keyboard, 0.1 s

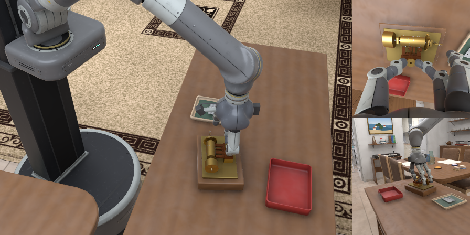R 154 803 727, 0 100 0, 0 0 100, 18, tips 0 -22 176, 30 96 176, 0 19 178, -30 94 176. Camera 898, 0 69 72, 100 0 0

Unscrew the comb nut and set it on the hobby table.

> thumb 0 -3 1 middle 0 4 1
